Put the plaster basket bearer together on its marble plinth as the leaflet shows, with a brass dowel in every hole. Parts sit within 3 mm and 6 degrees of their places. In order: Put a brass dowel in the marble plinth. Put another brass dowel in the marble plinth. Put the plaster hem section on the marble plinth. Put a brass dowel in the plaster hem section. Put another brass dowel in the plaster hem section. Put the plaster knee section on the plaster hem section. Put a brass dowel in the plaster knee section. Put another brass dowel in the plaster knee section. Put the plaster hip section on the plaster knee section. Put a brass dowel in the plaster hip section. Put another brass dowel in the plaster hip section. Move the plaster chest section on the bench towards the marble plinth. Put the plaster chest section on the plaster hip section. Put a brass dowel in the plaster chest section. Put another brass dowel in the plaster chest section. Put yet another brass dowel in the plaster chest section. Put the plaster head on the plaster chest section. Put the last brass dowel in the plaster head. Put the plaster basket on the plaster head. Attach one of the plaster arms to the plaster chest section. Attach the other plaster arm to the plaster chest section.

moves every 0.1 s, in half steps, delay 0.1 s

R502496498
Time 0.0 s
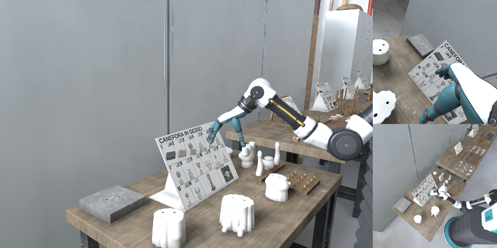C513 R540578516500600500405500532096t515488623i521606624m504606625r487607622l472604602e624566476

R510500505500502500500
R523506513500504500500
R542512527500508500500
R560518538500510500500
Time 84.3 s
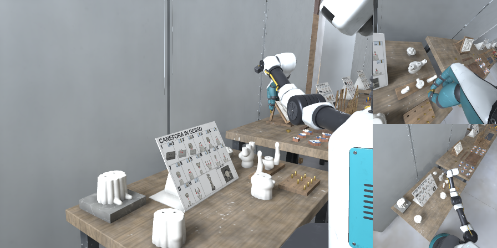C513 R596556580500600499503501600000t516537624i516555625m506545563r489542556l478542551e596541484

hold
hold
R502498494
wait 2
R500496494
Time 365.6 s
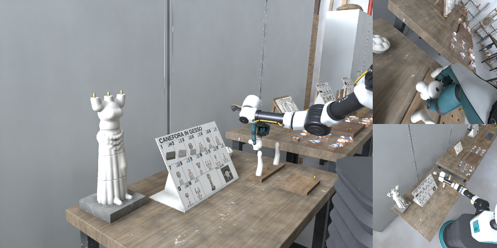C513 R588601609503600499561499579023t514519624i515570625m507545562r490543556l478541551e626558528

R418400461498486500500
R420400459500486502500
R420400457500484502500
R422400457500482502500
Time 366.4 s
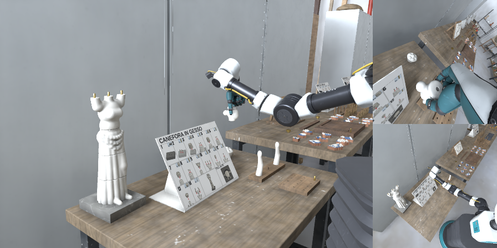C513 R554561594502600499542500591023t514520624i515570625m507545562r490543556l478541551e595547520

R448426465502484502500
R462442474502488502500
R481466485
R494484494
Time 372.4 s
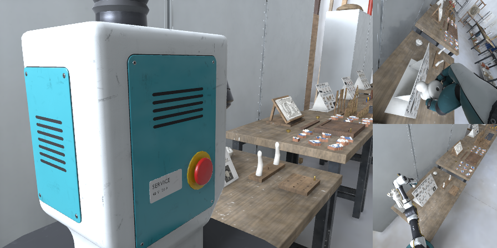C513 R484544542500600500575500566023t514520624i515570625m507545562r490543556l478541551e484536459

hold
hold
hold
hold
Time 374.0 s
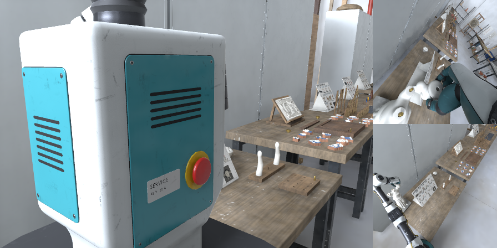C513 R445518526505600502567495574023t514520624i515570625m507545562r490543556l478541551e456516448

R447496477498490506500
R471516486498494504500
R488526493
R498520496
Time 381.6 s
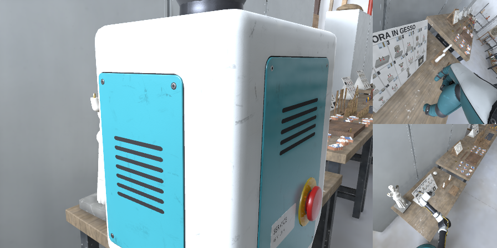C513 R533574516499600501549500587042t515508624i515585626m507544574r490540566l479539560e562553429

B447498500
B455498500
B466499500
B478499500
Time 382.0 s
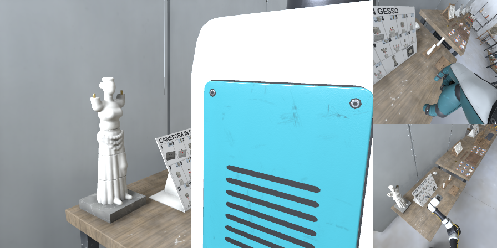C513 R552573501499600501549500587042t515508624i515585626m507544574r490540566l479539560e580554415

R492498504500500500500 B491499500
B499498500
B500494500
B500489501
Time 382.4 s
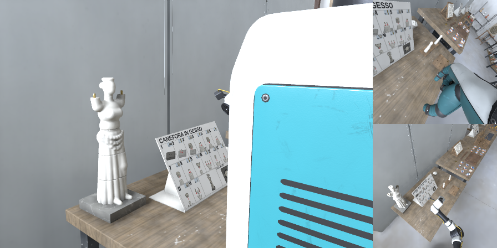C513 R556574498499600501548500587042t515508624i515585626m507544574r490540566l479539560e584554411

B499484500
B499479500
B499474500
R498498498 B499470500
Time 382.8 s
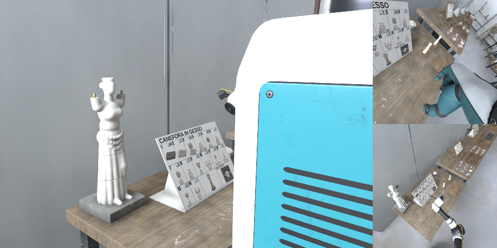C513 R560574503499600501548500587042t515508624i515585626m507544574r490540566l479539560e590553416

B498466500
B498463500
B498460500
B498457500
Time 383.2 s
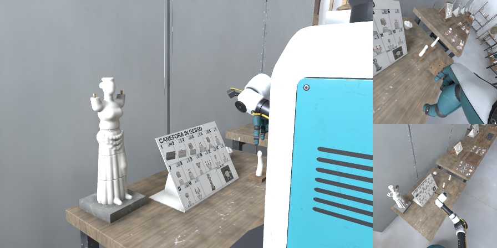C513 R570574514499600501548500587042t515508624i515585626m507544574r490540566l479539560e600553427

B498455500
B498453500
B498453500
B497452500
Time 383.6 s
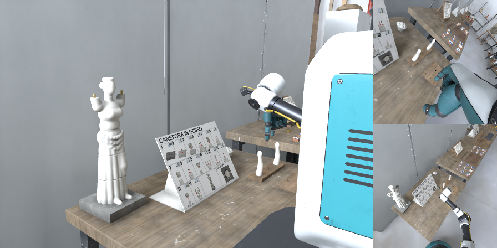C513 R583574529499600501548500587042t515508624i515585626m507544574r490540566l479539560e613553442

B497452500
B498452501
B498453501
B498455500
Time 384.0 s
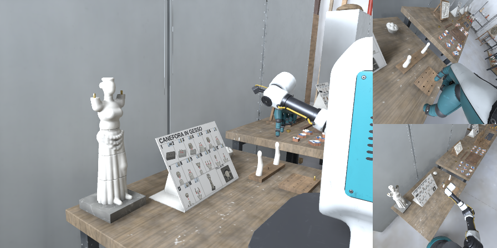C513 R597574544499600501548500588042t515508624i515585626m507544574r490540566l479539560e627553457

B498457500
B498460500
B498462500
B498465500
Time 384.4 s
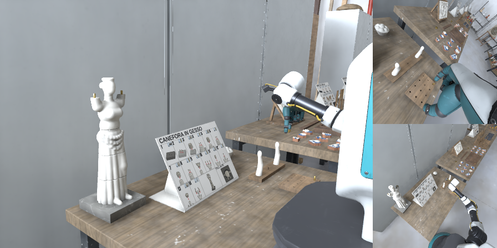C513 R610574559499600501548500588042t515508624i515585626m507544574r490540566l479539560e640553472

B498469500
B499473500
B499478500
B499483500
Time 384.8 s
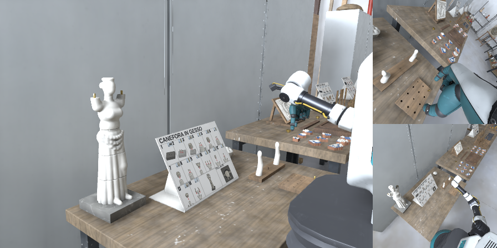C513 R619574568499600501548500588042t515508624i515585626m507544574r490540566l479539560e649553482

B499488500
B500493500
hold
hold
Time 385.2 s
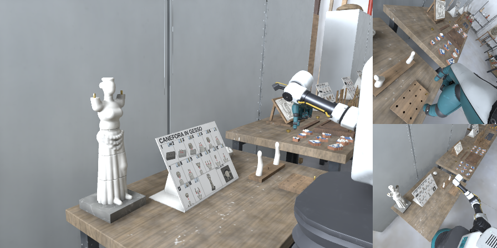C513 R624574573499600501548500588042t515508624i515585626m507544574r490540566l479539560e653553486

hold
hold
hold
R512520505t500507500i500494500
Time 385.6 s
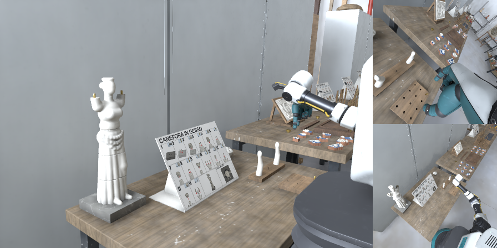C513 R623574573499600501548500588042t515508624i515585626m507544574r490540566l479539560e653553486

R523544513498500500500t500512500i500490500
R537570518498498498500t500512500i500489500
R547588521498498498500t500510500i500488500
R557604521498496500500t499509500i500494500
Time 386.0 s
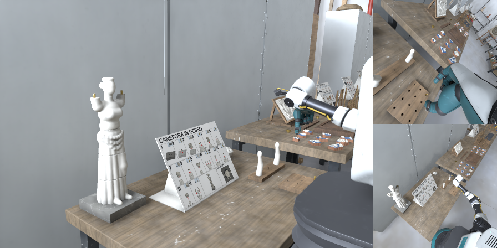C513 R627582576500600499548501588028t515518624i515577626m507544574r490540566l479539560e654555485

R561608520498496500500t500507500i500493500
R563610516500494500500t500501500i500494499
R564610510502494500500t501506498i502488497m500500498r500500498l500501498
R564606502504494500500t500502499i500496499m499500500r500499500l500501500
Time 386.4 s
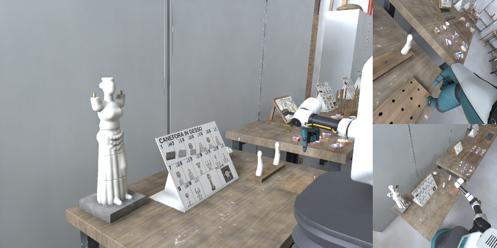C513 R640605581500600497545503589015t515526624i515568626m507544574r490540566l479539560e655559482

R562600496504494500500t501507499i501494499m500500498r500500498l500501499
R549590491504496500500t500499501i499503501m500500501r500500501l500500501
R531574492504498498500t500505499i500496499m500500499r500500499l500500499
R512560495t499497501i499506501m500500502r500500501l500499501
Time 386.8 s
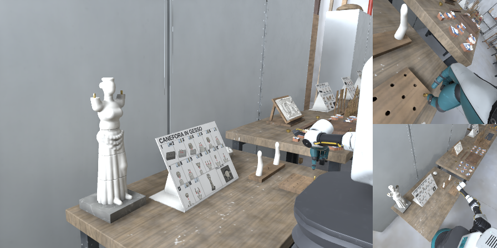C513 R652627581499600498542502591007t516531623i516561624m506543573r490540565l479540559e654563479

R502546496
R498526496502500500500
R498506496
Rt500499500
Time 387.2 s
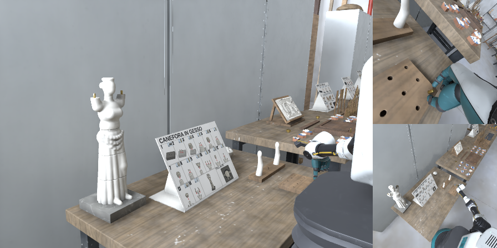C513 R654637581500600499541501591011t515529624i515565625m507544574r490540566l479539560e646566480

hold
hold
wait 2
R498494494
hold
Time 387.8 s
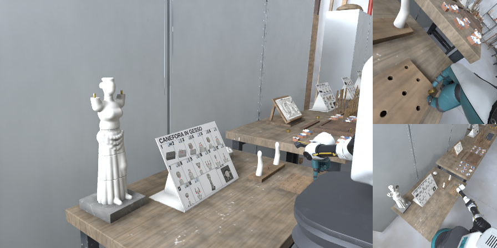C513 R654638581500600500541500591013t515528624i515566625m507544575r490540566l479539560e646566480

R498494496
hold
hold
hold
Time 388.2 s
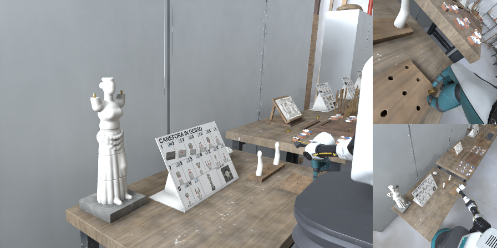C513 R654637581500600500541500591013t515528624i515566625m507544575r490540566l479539560e646567479

R498494494t500505500i500496500
hold
Ri500496500
Rt500504500i500495500
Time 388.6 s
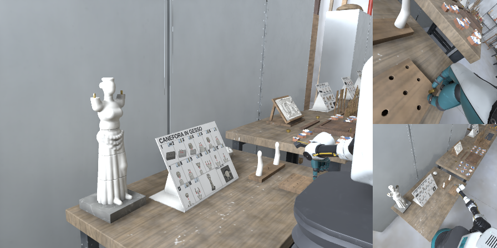C513 R653637581500600500541500591008t515531624i515564625m507544575r490540566l479539560e646567479

Rt500504500
Ri500495500
Rt500504500i501495500
Rt500504500i501495500
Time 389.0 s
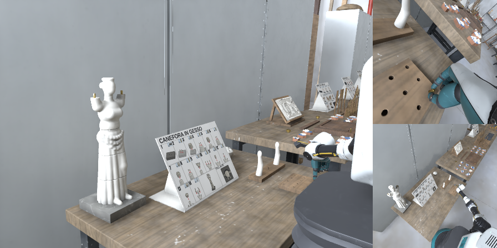C513 R653637581500600500541500591000t515536624i516558626m507544575r490540566l479539560e646567479

Rt500504500i501495500
Rt500503499i500496499m500500499
Rt501507498i501492497m500500497r500500498l500501498
Rt501509496i501490495r500500497l501500497
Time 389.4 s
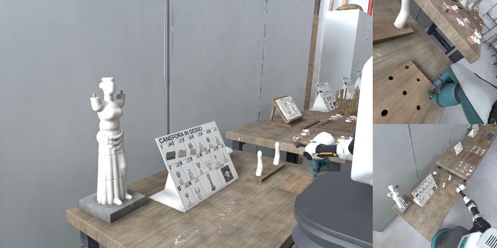C513 R653637581500600500541500591000t515537625i516556626m507544574r490540566l479539560e646567479

Ri502491496m500500497l501501497
R498486496t501511496i502489496m500500497r500500497l501501497
R500472496t501511497i502490497m500500497r500500497
R500454498m500500497l500500498
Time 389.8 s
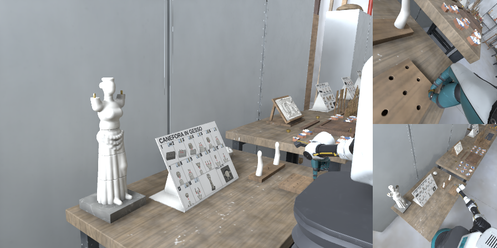C513 R653636581500600500541500591000t515537624i516555625m507544570r490540562l479540556e647567479

R500438504498502500500m500500497r500500497l500500498
R499420512496504500500
R499400524494506500500t502510497i501489496m500500497r500501497l500501498
R498384528494506500500
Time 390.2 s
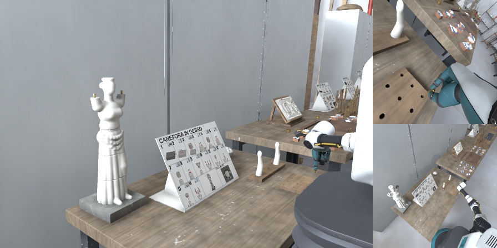C513 R653623583500600498543501590000t515538624i517556626m507544567r490540559l479540554e653563480

R498372528492506500500m500500497l500501498
R501368522492506500500m500501498r499501499
R499366518492504500500
R499368510494502498500
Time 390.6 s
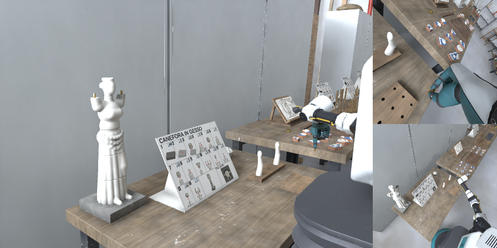C513 R653601588500600494546505588000t515538624i516556626m507544564r490541557l478541552e650553487

R498366504496498498500m500500499r500501499
R498366498
R498368494498496498500
R499366490500494500500
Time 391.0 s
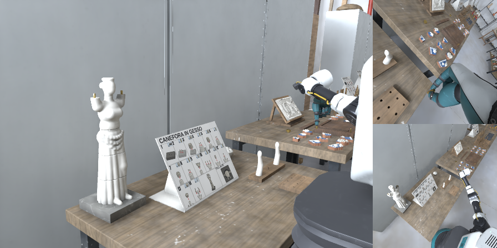C513 R653572590501600491546507588000t515538624i516556626m507545563r490542556l478541551e647543493

R499368484500492500500
R501366478500490500500
R500368474502488502500
R498370470504488502500
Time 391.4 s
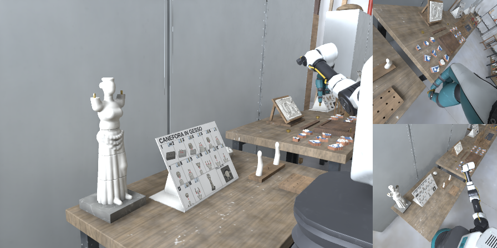C513 R653545588502600491541507591000t515538624i516556626m507545563r490542556l478541551e643533497

R498370468506488502500
R496376464506488502500
R498380462508488502500
R498398464508490500500
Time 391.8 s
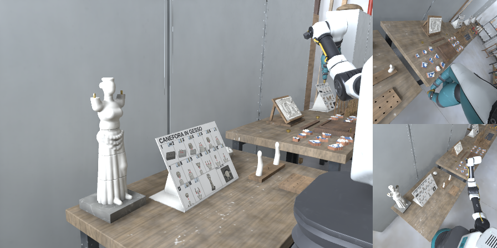C513 R652519582501600495532504595000t515538624i516556626m507545563r490542556l478541551e638522500

R502416468508492500500
R501444476
R501474486502498500500
R500494494
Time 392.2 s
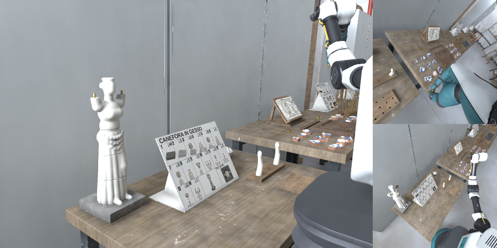C513 R653504577500600500528500596000t515538624i516556626m507545563r490542556l478541551e635514501

hold
hold
hold
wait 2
R498498496
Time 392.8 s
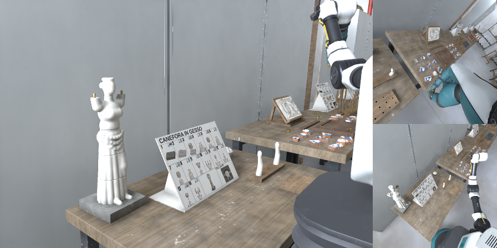C513 R653505577500600500528500596000t515538624i516556626m507545563r490542556l478541551e635513501

hold
hold
hold
B500499502
B499498507
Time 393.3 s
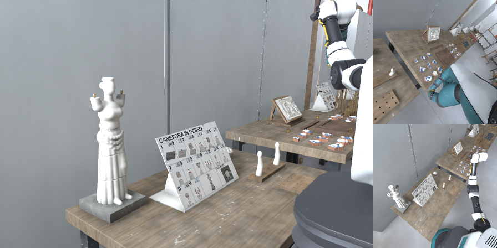C513 R653505577500600500528500596000t515538624i516556626m507545563r490542556l478541551e635514501

B499497515
B499495524
B498493532
B497491540
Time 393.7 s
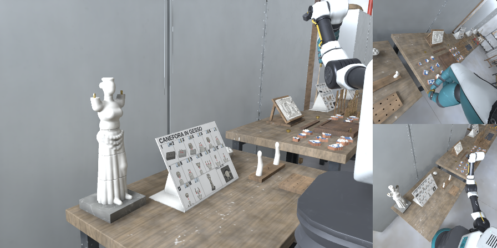C513 R645505580500600500523500597000t515538624i516556626m507545563r490542556l478541551e631514503

B497489546
B497488552
B496486559
B496485566
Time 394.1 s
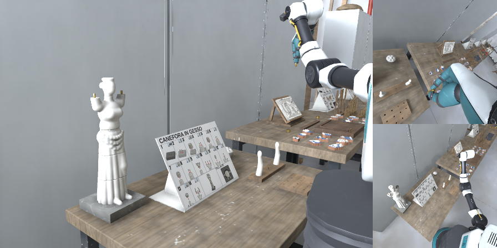C513 R617505588500600500508500600000t515538624i516556626m507545563r490542556l478541551e617514508

B496484570
B496483573
B495482576
B495481580
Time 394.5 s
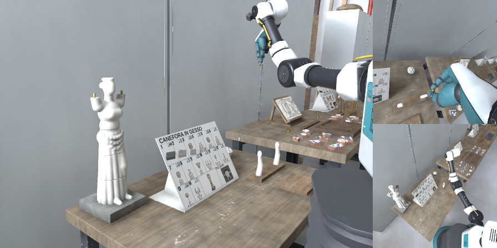C513 R578505591500600500486500599000t515538624i516556626m507545563r490542556l478541551e596514514

B496481582
B496481582
B495482581
B495482581
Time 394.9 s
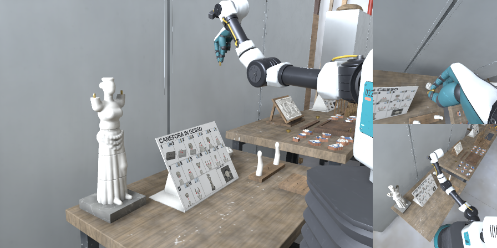C513 R532505584500600500462500592000t515538624i516556626m507545563r490542556l478541551e569514514

B496482578
B496482578
B496483574
Rt503510497r500501499 B496484569
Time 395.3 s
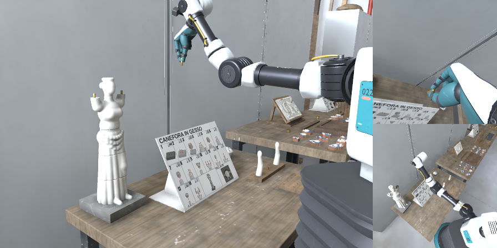C513 R492505567500600500441500581000t515538624i516556626m507545563r490542556l478541551e544514507

B496485564
B496487558
B496488553
B497489545
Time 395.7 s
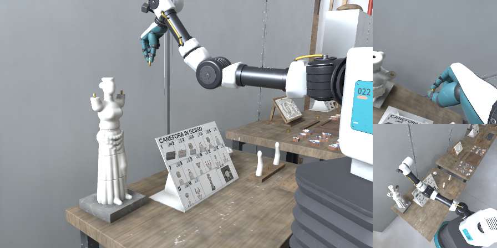C513 R466505549500600500428500569000t516538624i516555626m507545563r490543556l478541551e526514498

B498491537
B498493531
B498495524
B499497515
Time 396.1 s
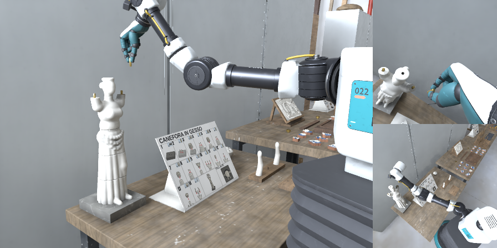C513 R449505533500600500419500559000t516538624i516555626m507545563r490543556l478541551e515514490

B500499506
hold
hold
hold
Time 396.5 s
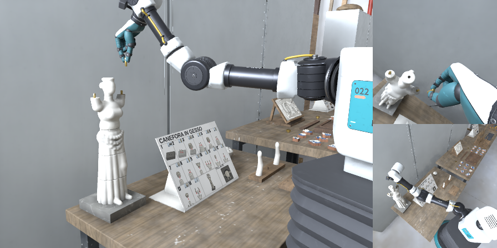C513 R447505530500600500418500558000t516538624i516555626m507545563r490543556l478541551e513514488

R483502489
R459504475498498500500
R446506465t501511497
R448504463
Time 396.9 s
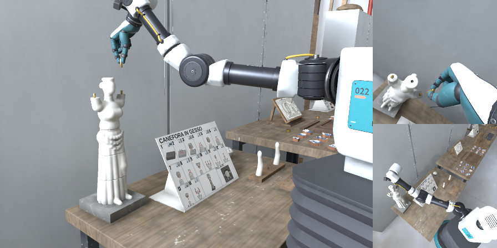C513 R441506528501600499418501557000t516538624i516555626m507545563r490543556l478541551e512511484

R456504467502498502500
R468504474
R485516485
R498526494
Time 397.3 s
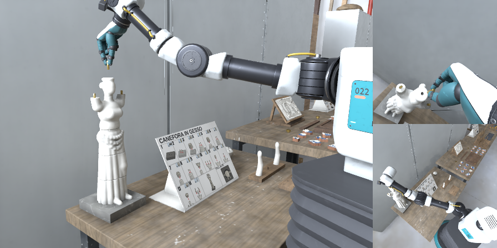C513 R432508522500600499417501556000t516538625i516556626m507545563r490543556l478541551e509504477

R504522500
hold
hold
hold
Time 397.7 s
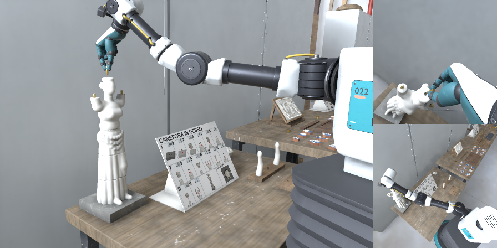C513 R432512522500600500417500556000t516538625i516556626m507545563r490543556l478541551e509509478

hold
hold
R506502496
R506506496
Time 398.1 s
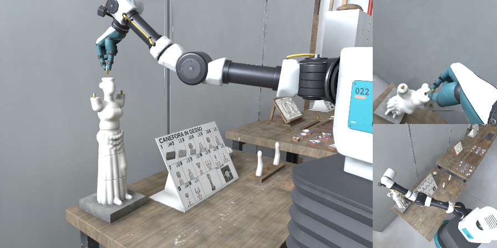C513 R432511521500600500417500556000t516538625i516556626m507545563r490543556l478541551e509509478

R506508496
R506508498
R506508498
R506508498
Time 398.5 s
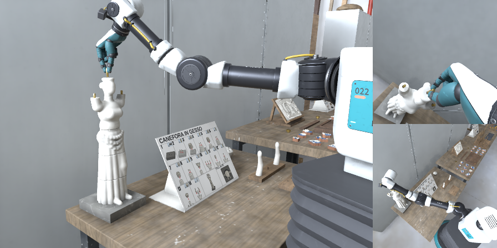C513 R432514521500600500417500556000t516538625i516556626m507545563r490543556l478541551e509513479

R506508498t500511496
R506510498
R504508498
R504508498
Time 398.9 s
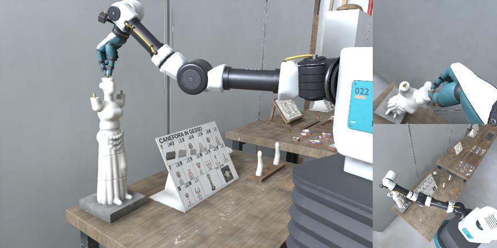C513 R432517521500600500417500556000t515538624i516556626m507545563r490543556l478541551e510516480

R504508498
R506508498
R504496498
hold
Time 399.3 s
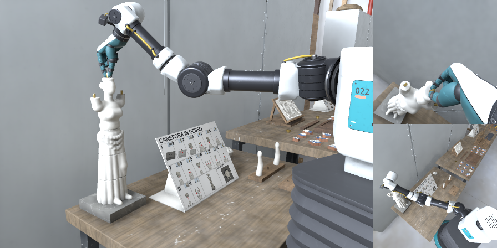C513 R432518521499600500417499556000t515538624i516556626m507545563r490543556l478541551e510518482

hold
hold
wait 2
Rt502509497i502491497
R504494498t501504499i501496499
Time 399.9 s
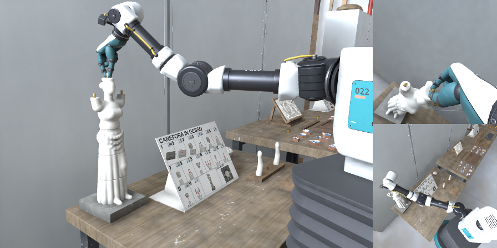C513 R432518521500600500417500556000t515538624i516556626m507545563r490543556l478541551e510517481

Rt500499500i500501500
R504490498t500497500i499503500
R506472498t500495500i499504500
R506454500t500486499i499514499m500499504r500498504l500500502
